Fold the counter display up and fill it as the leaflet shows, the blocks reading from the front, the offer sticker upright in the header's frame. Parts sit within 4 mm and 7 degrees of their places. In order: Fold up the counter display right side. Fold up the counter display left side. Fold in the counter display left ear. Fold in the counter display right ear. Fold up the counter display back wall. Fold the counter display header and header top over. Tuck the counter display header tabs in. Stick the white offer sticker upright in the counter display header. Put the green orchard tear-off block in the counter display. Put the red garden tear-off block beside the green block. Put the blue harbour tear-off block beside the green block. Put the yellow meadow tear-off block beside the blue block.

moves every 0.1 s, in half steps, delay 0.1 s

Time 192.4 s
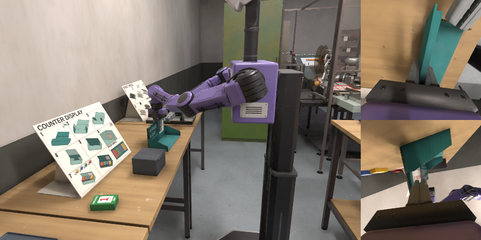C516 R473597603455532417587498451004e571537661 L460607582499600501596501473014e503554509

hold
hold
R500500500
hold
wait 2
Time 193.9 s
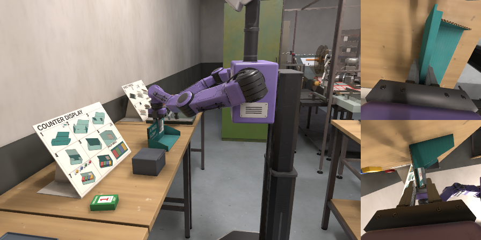C516 R470596609470531410595498468030e562538659 L460607582499600501596501473014e503554510

hold
hold
R500500500
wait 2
R495504489
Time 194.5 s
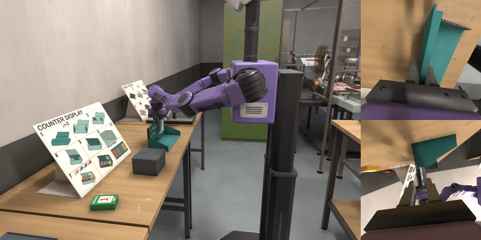C516 R468596610474532409596499472030e558539658 L460607582499600501596501474014e503554510

R488508478
R483514457
R479520442
R477524429e471520485
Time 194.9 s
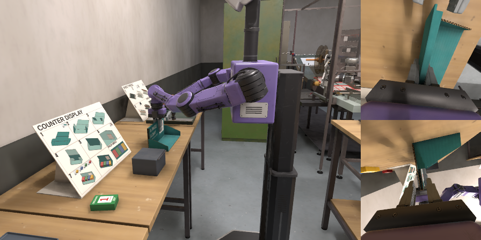C516 R467597606474531409596499472030e556540658 L460607582499600501596501473014e503554510

R477524429
R482520437
R487516451
R494508469
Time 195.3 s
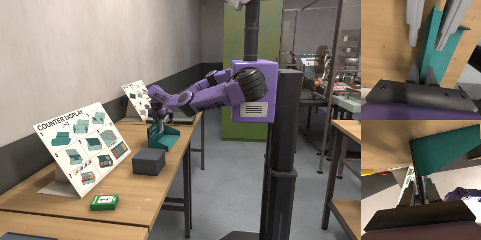C516 R463601596474531409596499472030e551542655 L460607582499600501596501474014e503554510

R498504484
hold
hold
R500500500
hold
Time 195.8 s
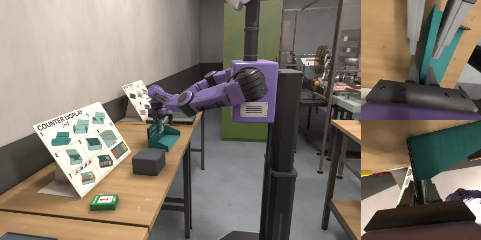C516 R463602592474532409596499472030e550543655 L460607582499600501596501473014e503554510

R500500500500500500490 L500500500500500500493
R503500499 L500500500500500500493
R503500499500500500470 L500500500500500500493
hold
hold
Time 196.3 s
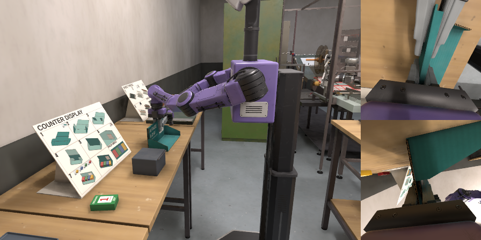C516 R463602592474532409596499472014e550543655 L460607582499600501596501473013e503553510

hold
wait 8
R500500500500502500517
hold
hold
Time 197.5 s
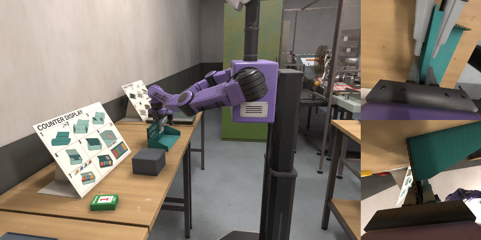C516 R463602592474532409596499472015e550543655 L460607582499600501596501473013e503553510

hold
R501496506
R505492518
R510486538
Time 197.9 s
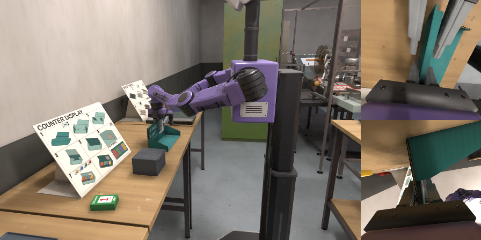C516 R463602593473532409596499472030e550543655 L460607582499600501596501474013e503553510

R518480560
R521476577
R524472583
R518476570
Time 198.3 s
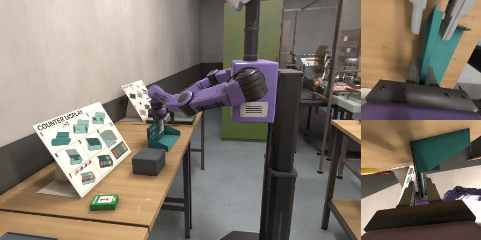C516 R466599602473532409596499471030e554541657 L460607582499600501596501474013e503553510

R512484544
hold
hold
hold
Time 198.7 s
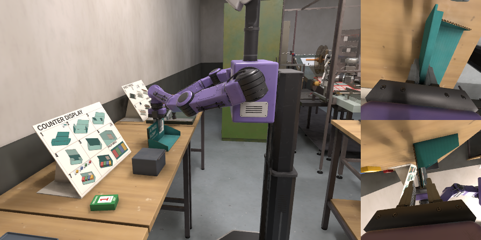C516 R468596609473532409596499472030e557540658 L460607582499600501596501474013e503553510

L498500499502500501514
L500500500502500501511
hold
hold
hold
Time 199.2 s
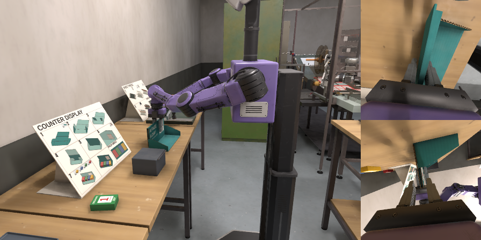C516 R468596609473532409596499472030e557540658 L460607582498600501596502474024e503554509

hold
L501476498
L501448498
L501416498
L501400498
